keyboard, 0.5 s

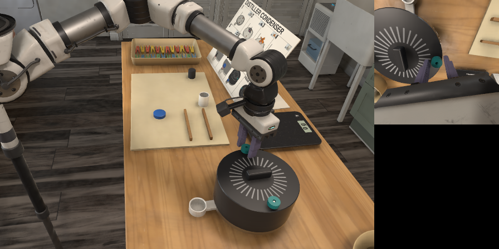R 177 519 555, -1 100 0, -49 0 87, 35. Base. Camera 632, 3 63 77, 100 -5 0

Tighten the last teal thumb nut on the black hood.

> q63
